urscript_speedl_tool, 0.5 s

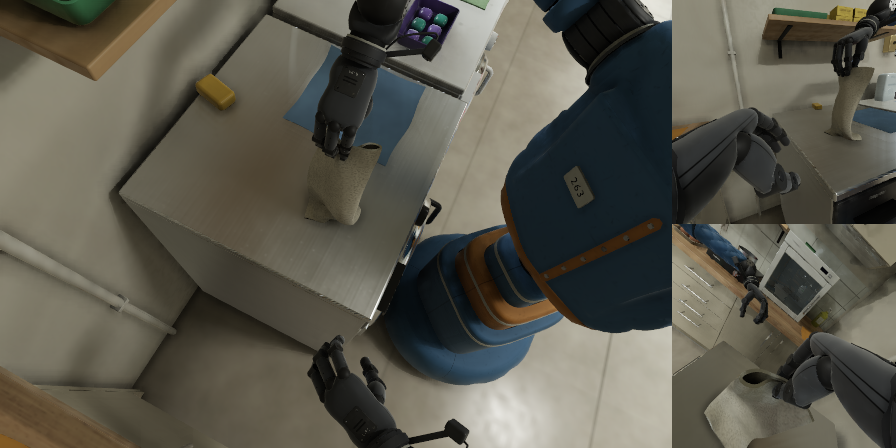R 61 551 369, -6 99 -13, -41 -14 -90, 0, tips 17 34 124, 24 52 125, 6 50 125, -13 48 121. L 87 675 60, 3 74 67, 84 34 -42, 42, tips 17 -18 124, 26 -76 124, 6 -76 124, -15 -76 121. Camera 1618, 9 92 39, 100 -9 0

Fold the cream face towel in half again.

speedl(in_tool([-0.005, 0.085, -0.007, -0.03, 0.00, 0.00]), a=5) # right
rq_move(255) # right
set_thumb([0.000, 0.000, 0.000]) # right
set_index([0.000, 0.000, 0.000]) # right
set_middle([0.000, 0.000, 0.000]) # right
set_ring([0.000, 0.000, 0.000]) # right
speedl(in_tool([0.000, 0.000, 0.000, 0.00, 0.00, 0.00]), a=5) # left
rq_move(143) # left
set_thumb([0.000, 0.000, 0.000]) # left
set_index([0.000, 0.000, 0.000]) # left
set_middle([0.000, 0.000, 0.000]) # left
set_ring([0.000, 0.000, 0.000]) # left
